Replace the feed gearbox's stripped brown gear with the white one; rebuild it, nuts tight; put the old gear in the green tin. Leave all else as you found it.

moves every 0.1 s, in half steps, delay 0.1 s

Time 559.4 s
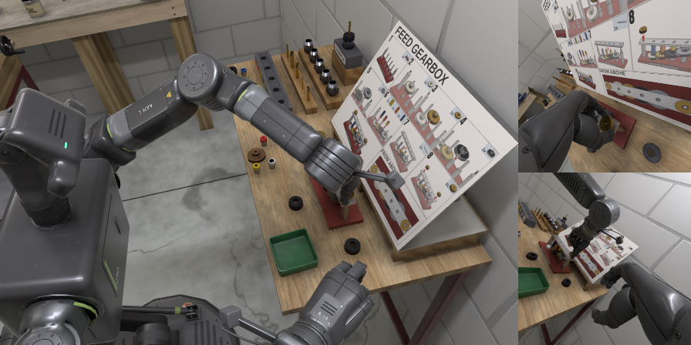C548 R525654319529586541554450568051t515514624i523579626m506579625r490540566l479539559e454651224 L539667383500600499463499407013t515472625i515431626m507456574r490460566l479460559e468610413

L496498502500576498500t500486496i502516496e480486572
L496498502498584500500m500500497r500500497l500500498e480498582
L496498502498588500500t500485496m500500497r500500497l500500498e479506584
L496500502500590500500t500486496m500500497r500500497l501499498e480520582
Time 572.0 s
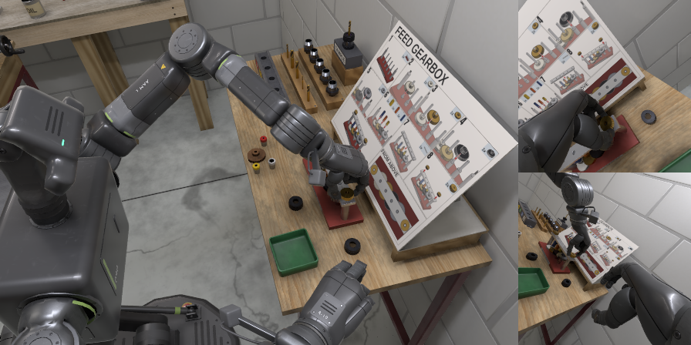C548 R525654319529586541554450568051t515514624i523579626m506579625r490540566l479539559e454650224 L538667381499600500400499497011t516471624i515433625m507456567r490460559l479460554e460609439

L498500502498588500500m500500497l500499498e500556546
L498498502500588500500t500487496r499499499e509570533
L498498502500590500500e519580517
L498498504498590500500t500486496m500499499r500499499l500499499
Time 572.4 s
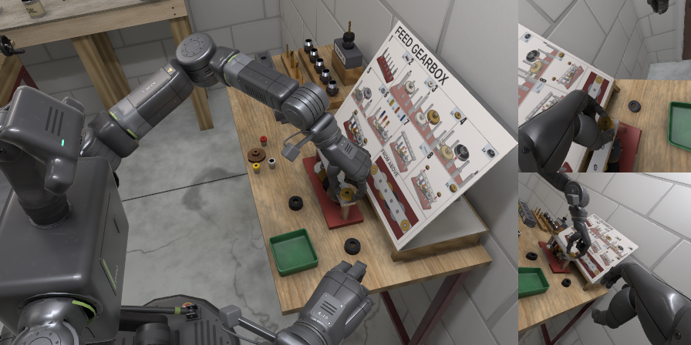C548 R525654319530586541554450568051t515514624i523579626m506579625r490540566l479539559e454650224 L536667380499600500414499551012t515471624i515434625m507456564r490459557l479459552e459620449

L498498504498588500500
L498498502500584500500
L498498502500570500500r499499499
L496498502500556498500
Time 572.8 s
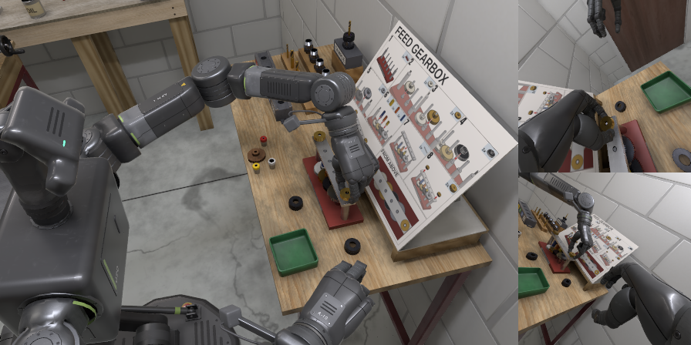C548 R525654319530586541554450568051t515514624i523579626m506579625r490540566l479539559e454650224 L535667381498600501468499595012t516472624i515434625m507455563r490458556l478458551e465633446

L496498502500540498500
L498498502500526500500e512496471
Le507494481
hold
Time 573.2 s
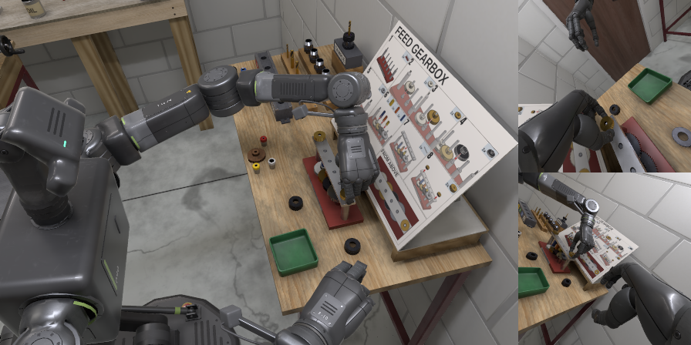C548 R525654319529586541554450568051t515514624i523579626m506579625r490540566l479539559e454650224 L535667381499600500494500600012t515472624i515434625m507455563r489458556l478458551e469635439

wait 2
Lt499489497i502513497
Lt500496499i501505499
L496498502500498500500t500501500i500499500
L498498502500494500500t500501500i500499500
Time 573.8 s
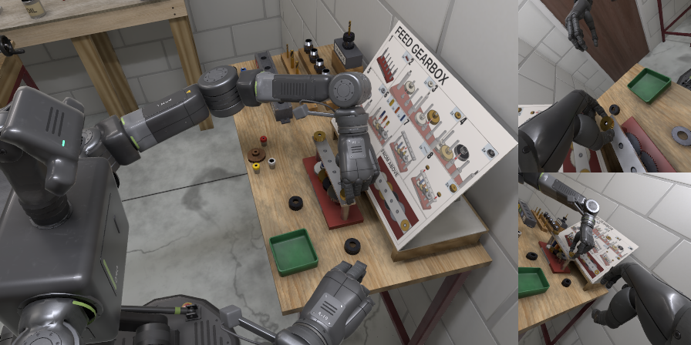C548 R525654319529586541554450568051t515514624i523579626m506579625r490540566l479539559e454650224 L535667381499600501494499600013t515472624i515434625m507455563r489458556l478458551e470635438

L498498502500490500500t500501500i500498500
L496498502500484500500t500502500i500498500
L498498502500468500500t500506500i500495500m500500501r500500501l500500501
L498498502500448498500t500505500i500496500m500501505r500500503l500502504
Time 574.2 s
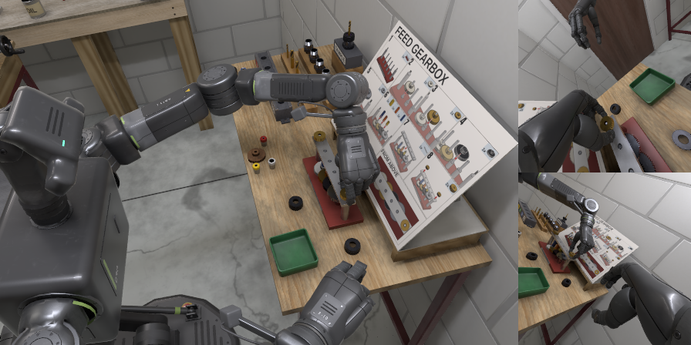C548 R525654319529586541554450568051t515514624i523579626m506579625r490540566l479539559e454650224 L535667381499600501486499599016t515474624i515431625m507455563r489458556l478458551e469635440

L498496502500426498500i500498500m500500506r500501504l500501503e470472549
L496496500500412500500m499500506r500502506l501502505e465452541
L496496500500410500500m499500506r500500504l500500503e470438522
L496498500500412500500m500500502r500500503l500500503e476434504
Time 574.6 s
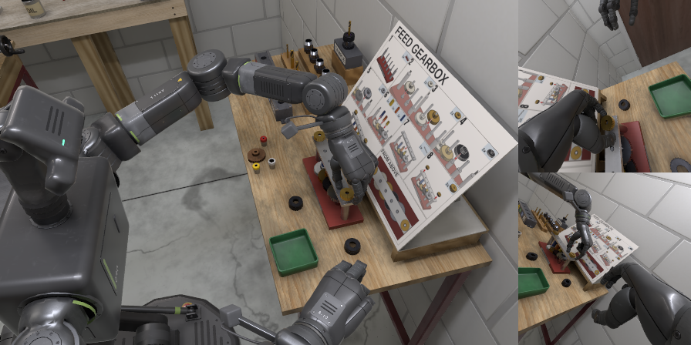C548 R525654319529586541554450568051t515514624i523579626m506579625r490540566l479539559e454650224 L536667381499600501440498580022t515479624i515427626m507456569r490459561l478460555e462629449

L498500500498412500500m500500502r500500502e485440487
L498494498498412498500m500500502r500500502e493438468
L498502500500410500500r500500502l501500501e504448452
L500494500500406500500e511450435
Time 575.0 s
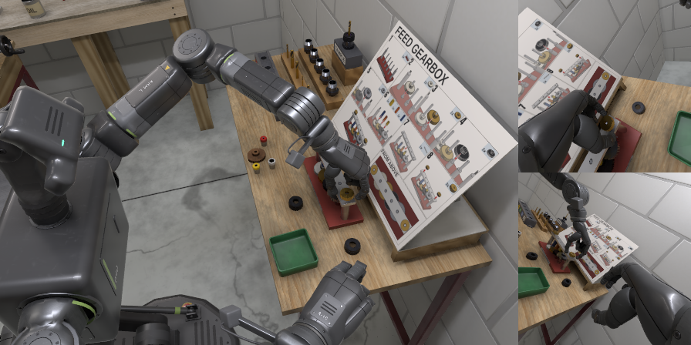C548 R525654319529587541554450568051t515514624i523579626m506579625r490540566l479539559e454650224 L537668381498600500404498528022t515479624i515427626m506456573r490459564l478460558e458616447

L498498500500400500500r500501501e518462420
L498496500500396500500l500501501e523470408
L498498500500398500500e526486404
L498494500500402500500e528498401
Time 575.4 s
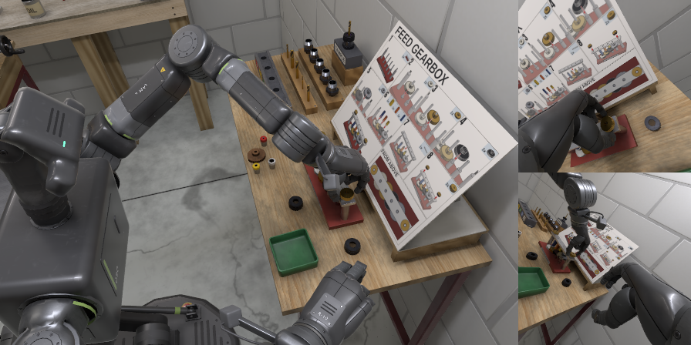C548 R525654319529587541554450568051t515514624i523579626m506579625r490540566l479539559e454650224 L538668382499600499409499458022t515479624i515427626m506456574r490460566l479460559e462607432

L496500500502410502500e527512408
L498498498500424502500e522518420
L496500498500442500500
L496500500500462500500
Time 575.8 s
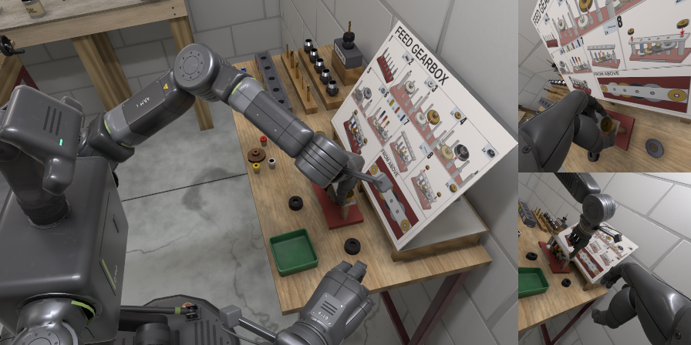C548 R525654319530586541554450568051t515514624i523579626m506579625r490540566l479539559e454650224 L539667383501600499453499412022t515479624i515427626m506456574r490460566l478461559e467608414

L496496502500480500500
L496498502500492502500
hold
hold
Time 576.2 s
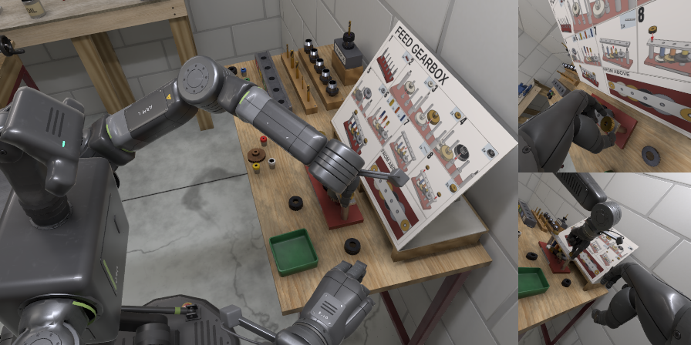C548 R525654319529586541554450568051t515514624i523579626m506579625r490540566l479539559e454650224 L539667383500600499471499404022t515479624i515427626m506456574r490460566l478461559e469610409

hold
hold
Lt500495500i500506500
hold
L498498502500502500500i500506500
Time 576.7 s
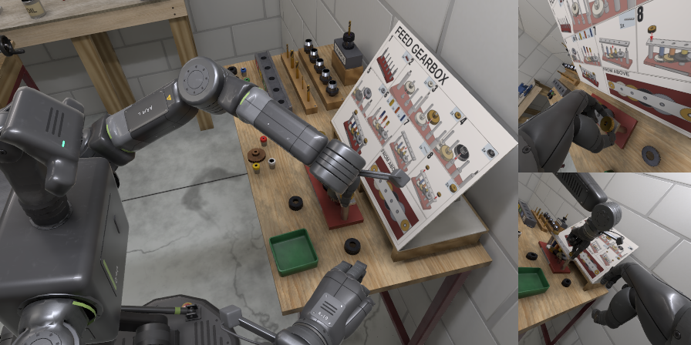C548 R525654319529586541554450568051t515514624i523579626m506579625r490540566l479539559e454650224 L539667383500600499471499404018t515476624i515430626m506456574r490460566l478461559e469610409

L498498502500504500500t499496500i500506500
L498498502500508498500t500497500i500502499
L496498502498514498500t500499500i500504499
L496498502498528500500t501494498i502509497m500500499r500500499l501500499
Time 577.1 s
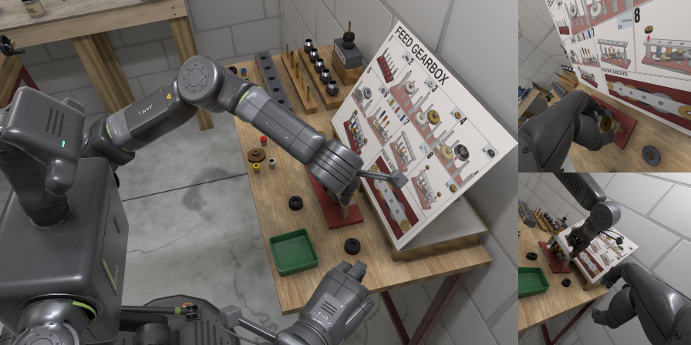C548 R525654319529586541554450568051t515514624i523579626m506579625r490540566l479539559e454650224 L539667383500600499468500405014t515474624i515433626m506456574r490460566l478461559e469610410

L498498502500544500500t501488497i502515496m500500497r500500497l501500497
L498498500500562500500t500487497i502515496e484484551
L496496500500576500500m500500497r500500497l501500497e479484568
L496498500500584500500m500500497r500500497e478494578
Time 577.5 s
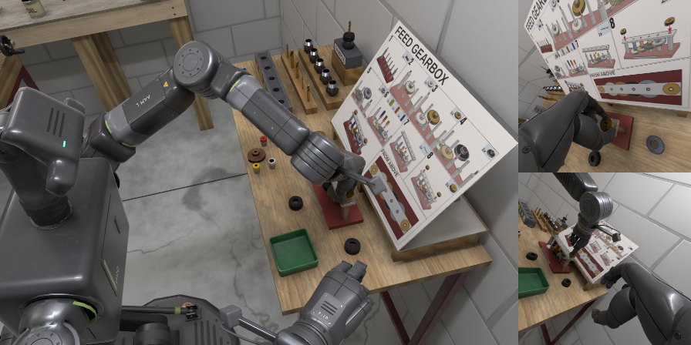C548 R525654319529586541554450568051t515514624i523579626m506579625r490540566l479539559e454650224 L539667382500600499434499425012t516473624i515435625m506456571r490460563l479461557e466607418

L496498500498588500500m500500497l500500498e479506584
L496498502498590500500m500500497r500500497l500500498e481520584
L496498502498590500500e482530580
L496500502500590500500m500500497r500499497l500499498e486540571
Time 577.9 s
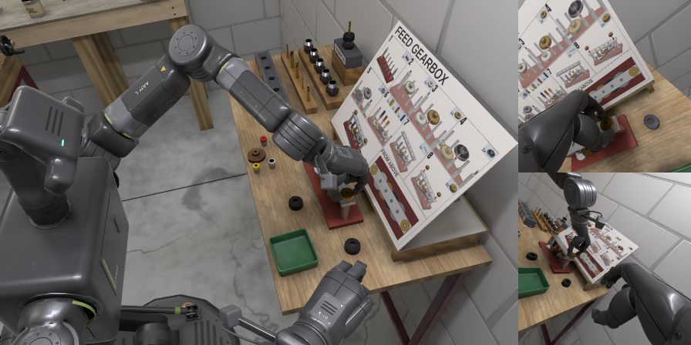C548 R525654319529586541554450568051t515514624i523579626m506579625r490540566l479539559e454650224 L538667381499600500402499480012t516472624i515434625m506456567r490460560l479461554e461608435

L496498502498592500500e491546561
L496498502498588500500m500500497r500499498l500499498
L496498502498588500500e509570533
L498498504498588500500e519580517
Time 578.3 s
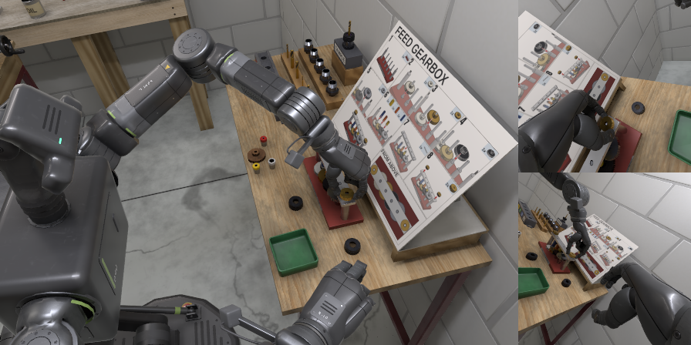C548 R525654319529586541554450568051t515514624i523579626m506579625r490540566l479539559e453649224 L537667380499600501411499545012t516472624i515434625m507456564r490459557l478459552e458617448

L498498504498590502500i502515496m500499499r500498499l500499499e526574496
L498498504500588500500
L498500504500582500500
L498500504498570500500
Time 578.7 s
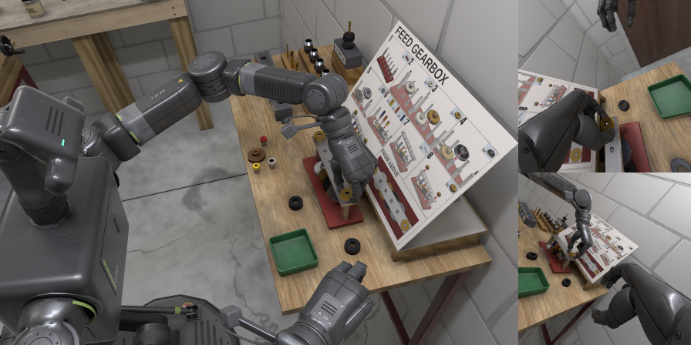C548 R525654319529586541554450567051t515514624i523579626m506579625r490540566l479539559e454650224 L535667381499600501455499589013t516472624i515434626m507455563r490458556l478458551e463631448

L496500502498558500500
L496500502500540500500
L498500502502524500500
L498500502502512500500
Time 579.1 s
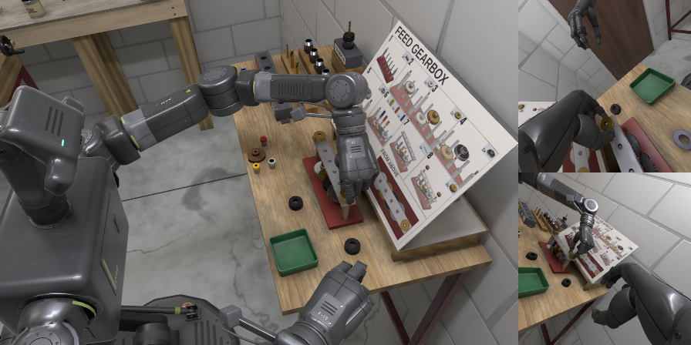C548 R525654319529586541554450568051t515514624i523579626m506579625r490540566l479539559e454650224 L535667381500600500491500600013t516472624i515434626m507455563r490457556l478458550e469636440

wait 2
Lt499491497i502512496
L498498504500498500500t500496499i501505499
L498498504500496500500t500501500i500499500
L498498502500494500500t500501500i500499500
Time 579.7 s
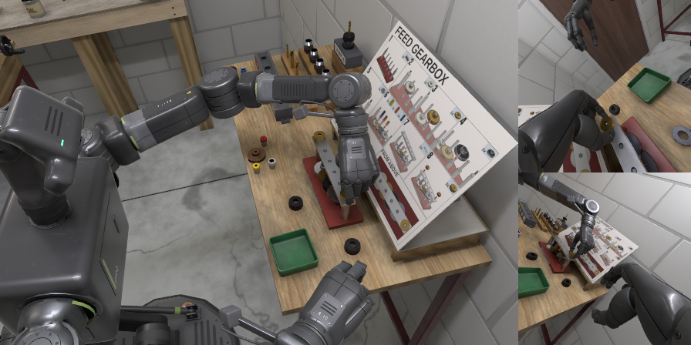C548 R525654319529586541554450568051t515514624i523579626m506579625r490540566l479539559e454650224 L535668381499600501494499600013t516473624i515434625m507455563r490457556l478458550e470636438

L496500502500492500500t500502500i500499500
L496498502500486500500t500502500i500498500e493492515
L498498502500466500500t500505500i500495500m500500501r500500501l500500501e484488529
L498496500500446500500t499505500i500495500m500501505r500500503l500501503e477486542
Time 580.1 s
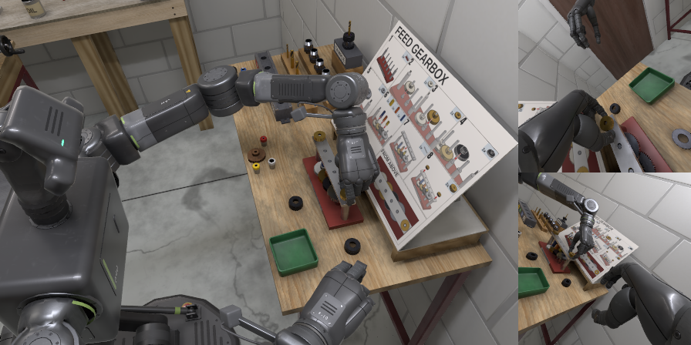C548 R525654319529586541554450568051t515514624i523579626m506579625r490540566l479539559e454650224 L535668381499600501487499599017t516475624i515431626m507455563r490457556l478458550e469635440

L496496500500426500500i500497500m500500506r500501503l501503504e470476549
L496500500500414500500m500500506r500502506l500501504e465458543
L498494500498410498500m500500505r500502505l500500502e468438525
L496496500498410498500m500501505r500500504l500500502e476434506
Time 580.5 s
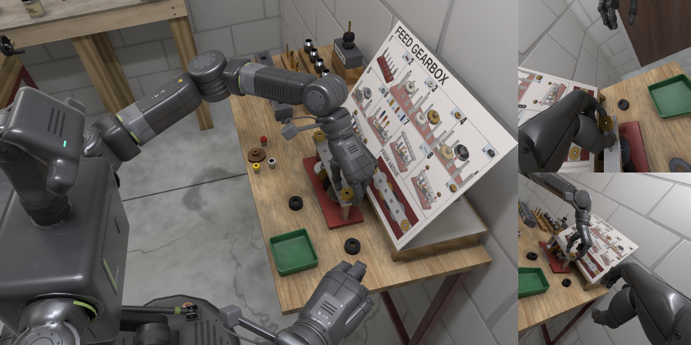C548 R525654319529586541554450568051t515514624i523579626m506579625r490540566l479539559e454650224 L536668381498600501447498585023t515479624i515427626m507455568r490458559l478461554e462629449

L496496498500412500500m500500502r500500502e485440487
L496498498500414500500i500501500m500500502r500500502l501500502e495442468
L498498500500410500500e502444452
L498498500500404500500l500500502e511450435
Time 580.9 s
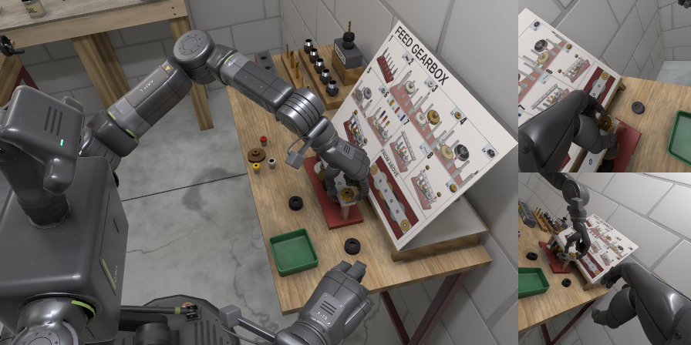C548 R525654319529586541554450568051t515514624i523579626m506579625r490540566l479539559e454650224 L537668380498600500404498529023t515479624i515427626m507456573r490460565l478461557e459616447

L500498500500400500500r500500501e518462422
L500494500500398498500e523472410
L498498500500400500500l501500501e525486406
L498498500500402500500e526500404
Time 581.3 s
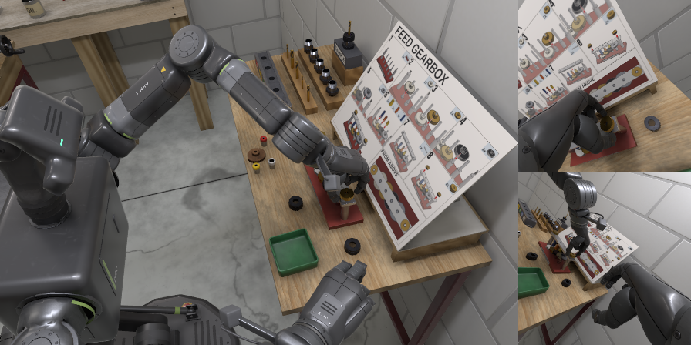C548 R525654319529586541554450568051t515514624i523579626m506579625r490540566l479539559e454650224 L538667381500600499409499458023t515479624i515427626m507456574r490460566l478461559e462607432

L498496500500410500500e527510408
L496498500500424502500e522518424
L496498502500442502500e517520440
L496500502500462502500
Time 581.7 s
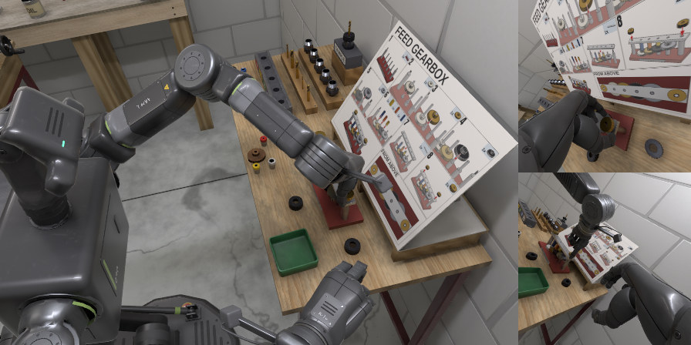C548 R525654319529586541554450568051t515514624i523579626m506579625r490540566l479539559e454650224 L539667383501600499453499412023t515479624i515427626m507456574r490460566l479461559e467608415

L498502500500478502500
L498498500
hold
hold
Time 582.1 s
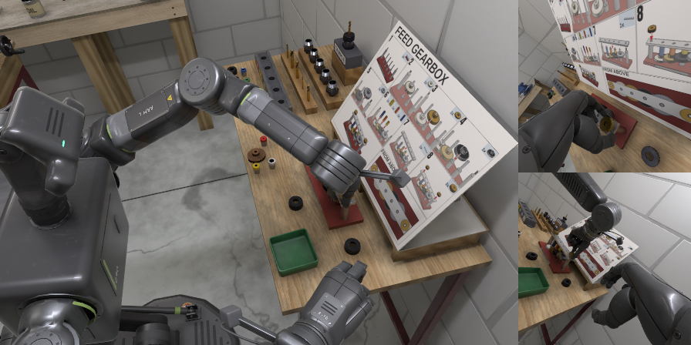C548 R525654319529586541554450568051t515514624i523579626m506579625r490540566l479539559e454650224 L539668383500600499471499404023t515479624i515427626m507456574r490460566l479461559e469611409

hold
hold
Lt500496500i500506500
L498498502500502500500
Lt499496500i500507499
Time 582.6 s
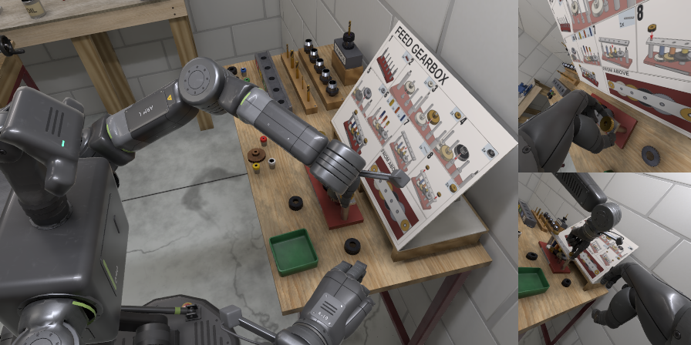C548 R525654319529586541554450568051t515514624i523579626m506579625r490540566l479539559e454650224 L539668383500600499471499404019t515478624i515430626m507456574r490460566l479461559e469611409

L496498502500504498500t499496500i500507499
L496496500500508498500i500501500
L496496500500514500500t500499500
L496498502500528500500t500496499i501507498r500500499
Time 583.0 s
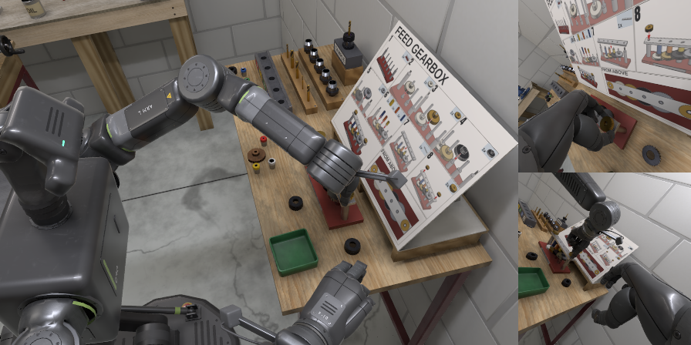C548 R525654319529586541554450568051t515514624i523579626m506579625r490540566l479539559e454650224 L539668383501600499466499406015t515474624i515433626m507456574r490460566l479461559e469610410

L498498502498544500500t501491498i502512497m500500497r500500497l500500498
L498498502498562500500t501487497i502516496e484482555
L498496502500574500500m500500497r500500497l500500497e479484566
L496496500500584500500t501486497m500500497r500500497e478494576
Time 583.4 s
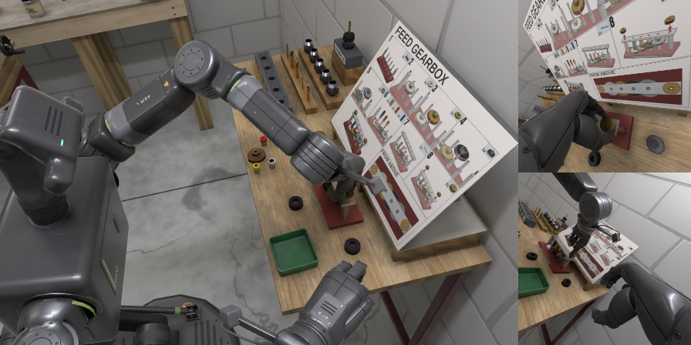C548 R525654319529586541554450568051t515514624i523579626m506579625r490540566l479539559e454650224 L539668382500600499434499425013t515473624i515435625m507456571r490460564l479461557e466607419

L498496500500588500500m500500497l501500498e478508582
L498496500498592500500t500487496m500500497r500500497l501499498e479518584
L498498502498592500500m500500497l500499498e482530580
L496498502498590500500m500500497r500500497l500500498e486538571
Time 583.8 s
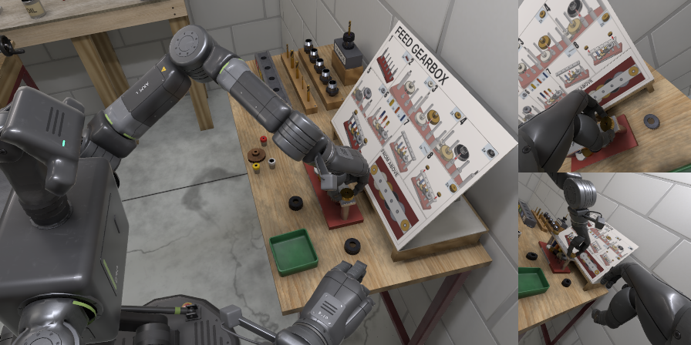C548 R525654319529586541554450568051t515514624i523579626m506579625r490540566l479539559e454650224 L538668381499600500402499481012t515472624i515435626m507456568r491460560l479460555e461608435

L496498502498590500500m500500497l500500498e491546559
L498498502498590498500
L498498502500588498500m500499498r499499498l500499498
L498496502500588500500e519578515
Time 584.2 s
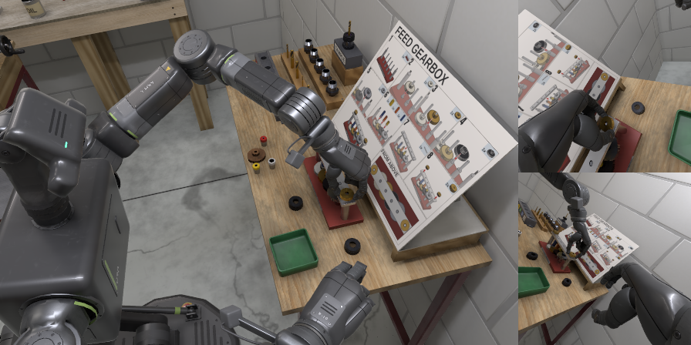C548 R525654319529586541554450567051t515514624i523579626m506579625r490540566l479539559e454651224 L537668380499600500411499545012t515473624i515435626m507456564r491460558l479460552e459618448

L498498504500590500500e528574494
L496498504500588500500m500500499r500498499l500499499
L496498502500584500500
L496498504500570500500
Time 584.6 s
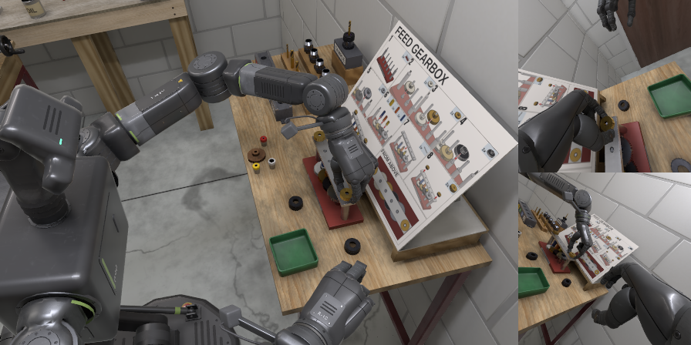C548 R525654319529586541554450568051t515514624i523579626m506579625r490540566l479539559e453650224 L536668381499600501456499590013t516472624i515434626m507455563r490458556l478458551e463631448

L496498504500556500500
L496498502500540500500t499488497i503516495
L496498502500524500500
L496498504500512500500
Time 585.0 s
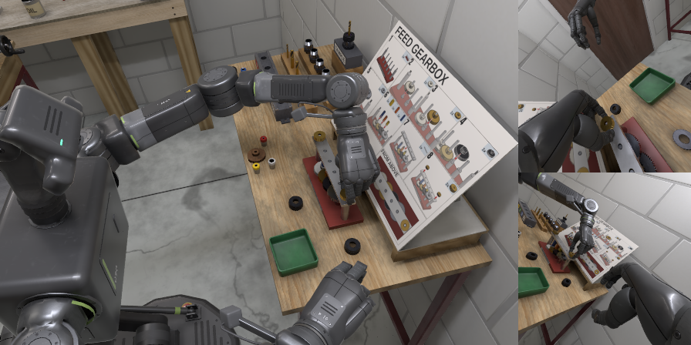C548 R525654319529586541554450567051t515514624i523579626m506579625r490540566l479539559e454650224 L535668381499600500491500600013t515472624i515434626m507455563r490457556l478458550e469636439

hold
hold
L498496502502498500500t501490498i502512497
Lt500496499i500505499
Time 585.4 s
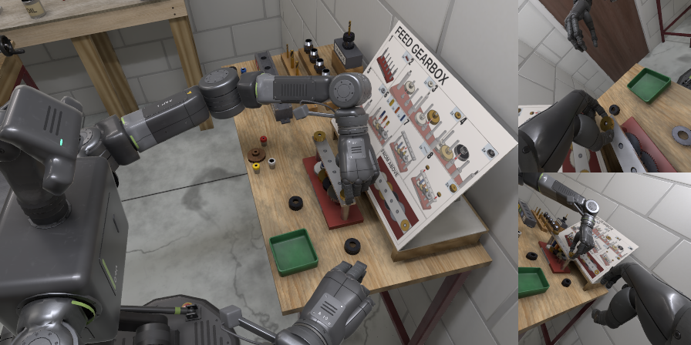C548 R525654319529586541554450568051t515514624i523579626m506579625r490540566l479539559e454650224 L535668381499600500495500600013t514472624i515434626m507455563r490457556l478458550e470636438

L498498502502496500500t500501500i500499500
L496498502500494500500i500499500
L498496502500490500500t500502500i500499500
L498498502500484500500t500502500i500498500e493492517
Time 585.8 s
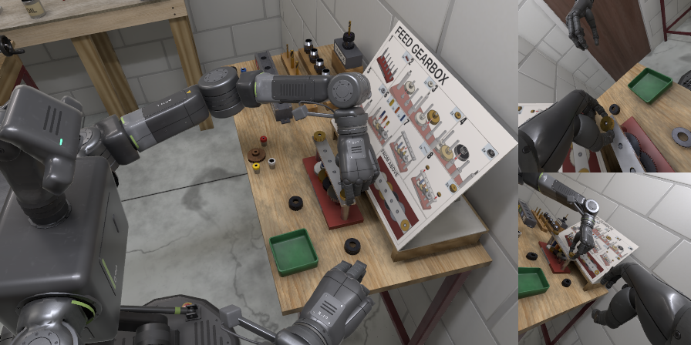C548 R525654319529586541554450568051t515514624i523579626m506579625r490540566l479539559e454650224 L535668381499600501491499600015t514474624i515432626m507455563r490457556l478458550e469636438

L498498502500468500500t500505500i500495500m500500501r500500501l500500501
L496498502500448500500i500495499m500501505r500500503l500502504
L496494500500426498500m499501506r500503505l501503504
L496498500500412498500i500499500m499500506r500502506l500501503e465456541
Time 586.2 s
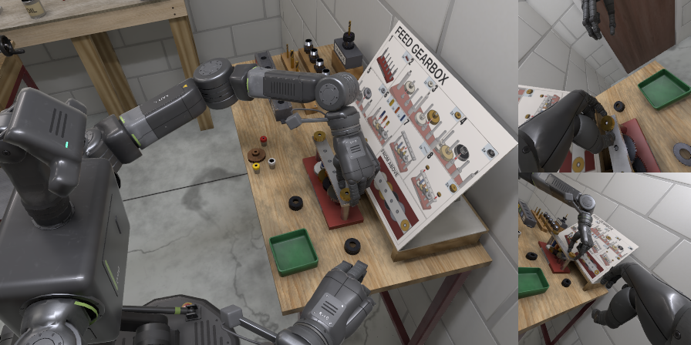C548 R525654319529586541554450568051t515514624i523579626m506579625r490540566l479539559e454651224 L535668381498600501462498593022t514478624i515427625m507456566r490458558l478459553e466634445

L496498498500410500500t501501500m500500506r500500504l500500502e468438523
L496496498498412500500m500501505r500500504l500500502e476432504
L498502500498412500500m500500502r500500502
L500498500500412498500m500500502r500500502l500500502
